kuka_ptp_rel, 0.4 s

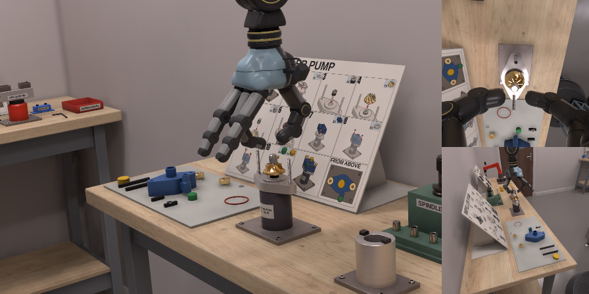R joints 70 70 61 84 115 -65 -12, 683 -454 1013, 0 0 -100, -96 -27 0, 27, tips 0 -26 158, 30 124 157, 0 24 160, -30 122 159. Torso joints 680. Base. Camera 226 -1652 1334, 28 93 -24, 95 -31 -8

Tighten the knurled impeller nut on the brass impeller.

PTP_REL {A1 0.07, A2 -0.27, A3 0.19, A4 -0.02, A5 0.24, A6 -0.25, A7 -0.12}
GRIP(30.1)
